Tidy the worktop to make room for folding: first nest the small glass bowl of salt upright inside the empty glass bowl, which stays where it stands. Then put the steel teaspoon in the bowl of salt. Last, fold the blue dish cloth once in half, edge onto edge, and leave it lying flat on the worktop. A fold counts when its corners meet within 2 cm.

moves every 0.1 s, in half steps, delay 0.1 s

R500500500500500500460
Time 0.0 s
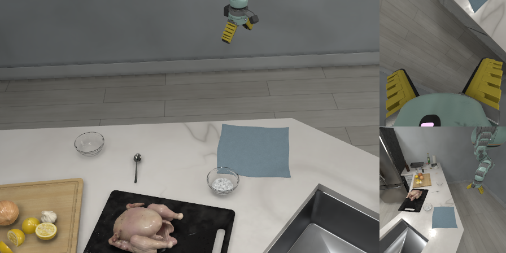C542 R539744645499600501431500428087e515695677

R497494486499502498460e509494495
R493484462497506499460e523486488
R489472432497510497500e543474472
R484462404494514496460e561464451
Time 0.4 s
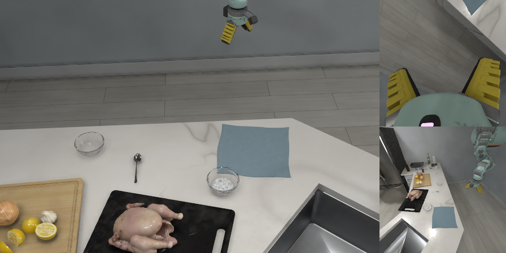C542 R538742640500600500429500429081e517694676

R480454388494516496460e569454430
R479452384494516496460e563454413
R480452382492516494500e548462401
R479452383492516496500e531472394
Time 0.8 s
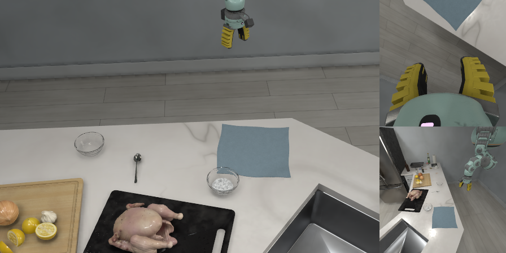C542 R535733617504600496422501438051e530685662

R479452383492516496500e520470392
R480450382492518494500e508466389
R480452382492518494500e494470392
R480450380490518495500
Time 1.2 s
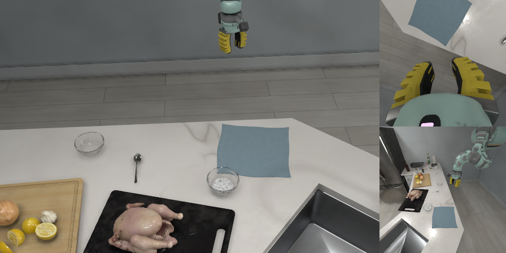C542 R531723593507599490415500447032e535679640

R480452382490516497500
R480452382492516496500
R480450382492516494500
R482452386492516494500
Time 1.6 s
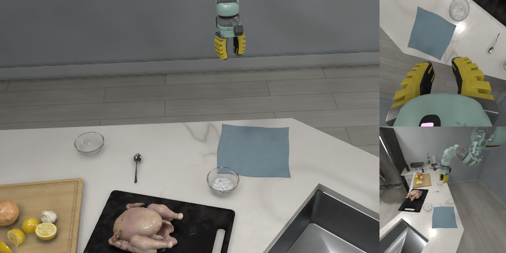C542 R527713568507598484409499458032e529673618

R486454391490516495500
R488456396490516495500
R487458401492514494500
R488462409492512496500
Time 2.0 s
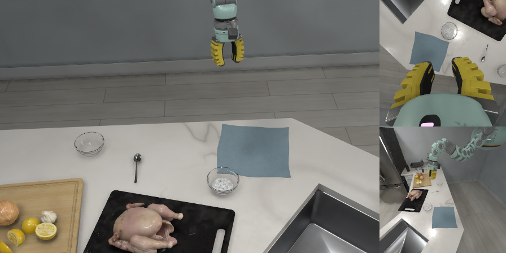C542 R523704546506597477405499468032e516666598

R489466419492510496500
R495468425492510494500
R497472436494508496500
R500476451496506495500
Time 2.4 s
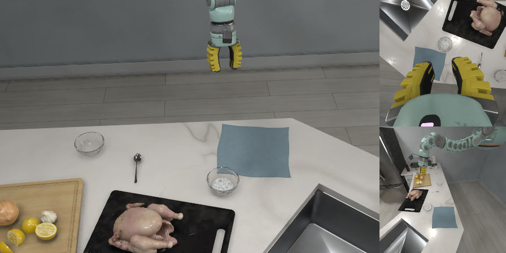C542 R520697529505596473403499476032e504654583

R502486474
R506496492497502497500
hold
hold
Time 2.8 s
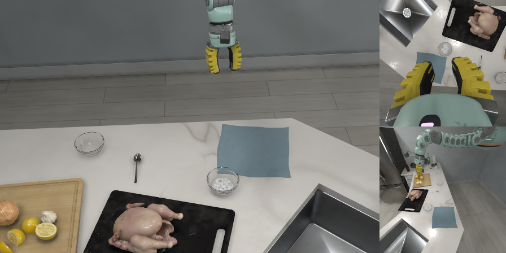C542 R520695524506596471402500479032e502646578

hold
R503504501
R502510499e499506498
R502518499e499514498
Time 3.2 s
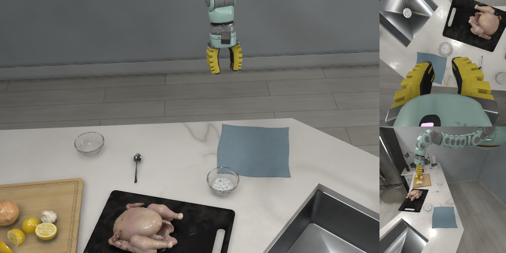C542 R520696524506595471402500478032e502647578

R500524500e498522501
R501532502e500534500
R498538501e500538500
R500542500e499538498
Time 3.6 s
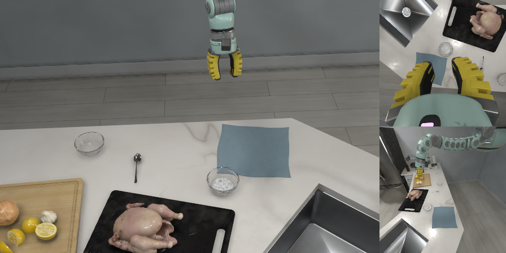C542 R520701524506595471402500478032e502652578

R500546500e499542498
R500538500e500540500
R500536500e499538498
R501534497500500500500e499534498
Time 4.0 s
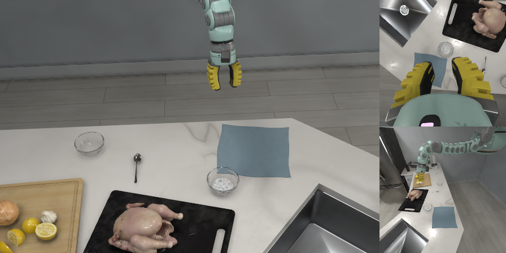C542 R520710524506595471402500478032e502660578

R500540500e499538498
R500544500e500544500
R501546502e500546500
R500542500e500542500
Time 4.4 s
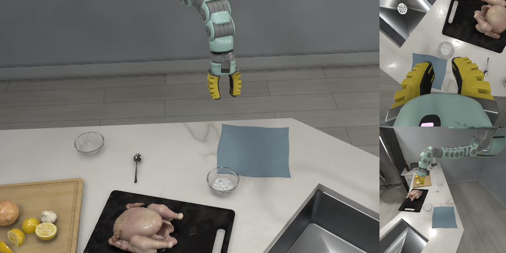C542 R520719524506596471402500479032e502668578

R500544500e500544500
R500540500e500540500
R500538500e500538500
R502536499e500538500
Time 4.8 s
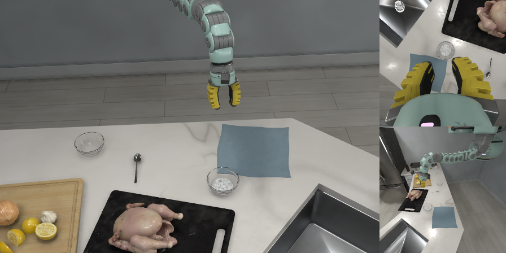C542 R520727524506596471402500478032e502677578

R500544500e500544500
R500548500e500548500
R500548500e500550500
R500548500e500548500
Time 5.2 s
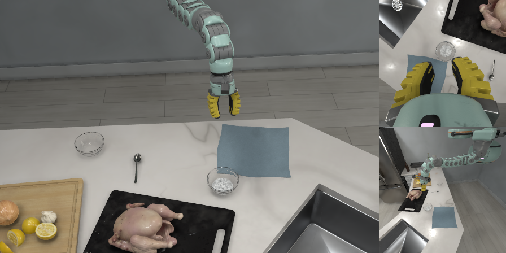C542 R520737524506596471402500479032e502686578

R500550500e500548500
R500546500e500546500
R500546500e500546500
R500544500e500546500
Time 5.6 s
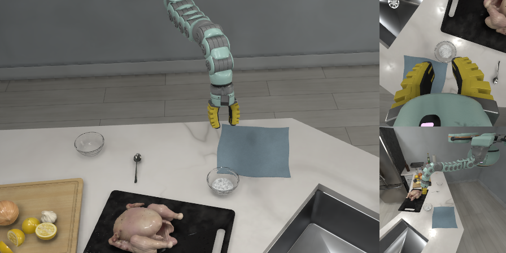C542 R520746524506596471402500478032e502696578

R500544500e500544500
R500544500e500544500
R500542500e500542500
R500540500e500540500
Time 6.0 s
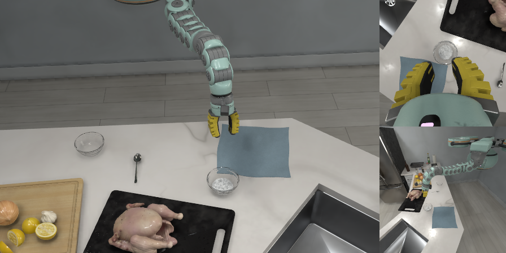C542 R520756524506596471402500478032e502705578

R500540500e500540500
R500536500e500536500
R500536500e500536500
R502534499e500536500
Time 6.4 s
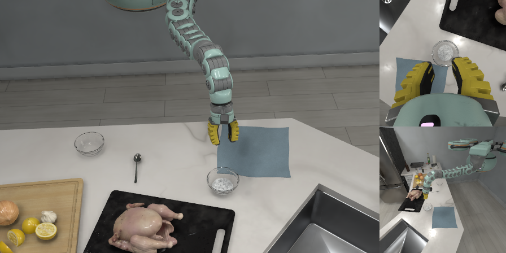C542 R520763524506596471402500478032e502713578

R500542500e500542500
R500544500e500544500
R500544500e500544500
R502542499e500544500
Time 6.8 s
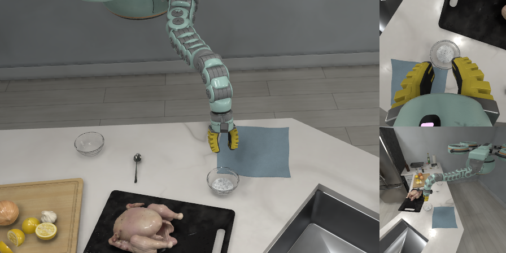C542 R520772524506596471402500479032e502722578

R500546500e500546500
R500546500e500546500
R500546500e500546500
R500546500e500546500
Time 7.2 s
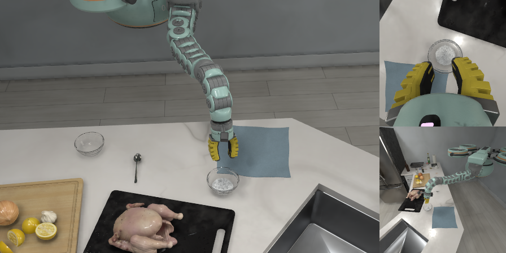C542 R520781524506596471402500479032e502731578

R501544502e500544500
R500538500e500538500
R500530500e497532499
R500522500e500530500
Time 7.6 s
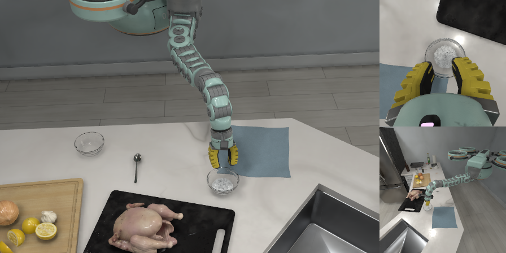C542 R520790524506596471402500478032e503740578

R500516500
R500510500e499510498
hold
R500504500
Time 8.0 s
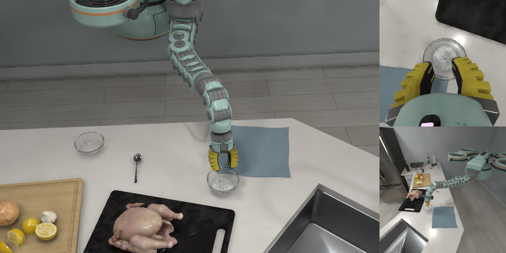C542 R520793524506595471402500478032e502744578

hold
hold
hold
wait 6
R499526498
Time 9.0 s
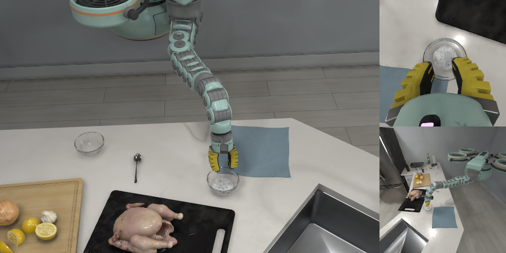C542 R520793524506596471402500478032e502744578

R498552494
R498570494
R498566494500500500536
R501558496
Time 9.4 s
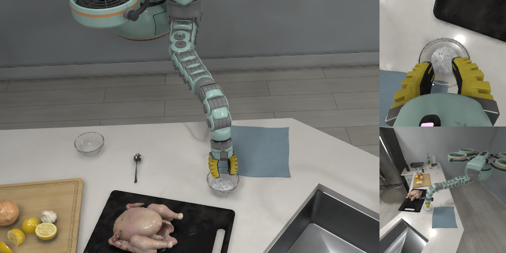C542 R520801523506596472402500479032e503747577

R501546497
R500528500
hold
R498508501
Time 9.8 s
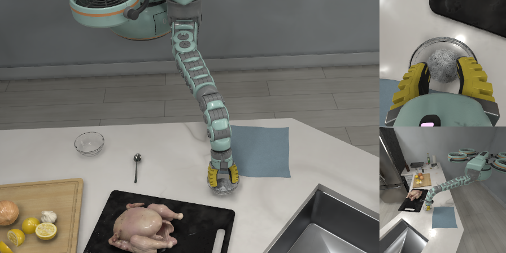C542 R520810523506596472402500478046e504750576

hold
hold
hold
hold
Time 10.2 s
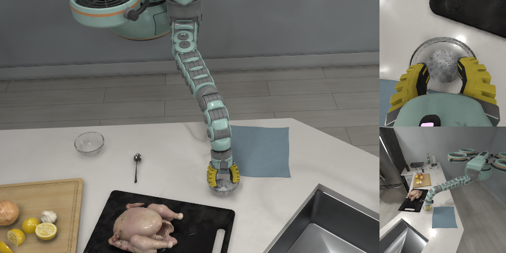C542 R520810523506596471402500478050e504750576

hold
hold
hold
hold
R499484503
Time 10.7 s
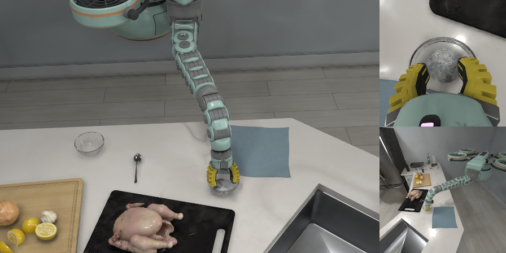C542 R520810523506596471402500478051e504751576

R499456503
R492426501498502501500
R480420505500506500500
R453444516500512500500
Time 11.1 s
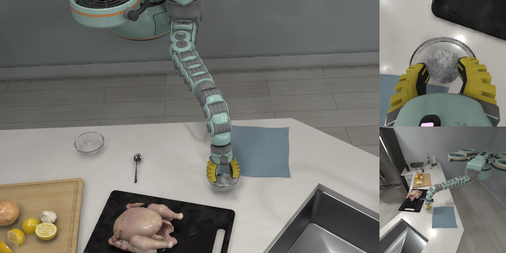C542 R520803523506596471402500479051e503747577

R429472529500516500500
R407490538500522500500e454540539
R400496541502524499500
R395498540502526499500
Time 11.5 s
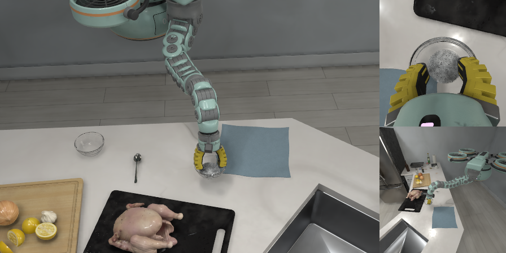C542 R507795528503595470401500489051e495751583

R394502543502526499500
R395502540500526500500
R398500542500526500500
R397498540501526502500
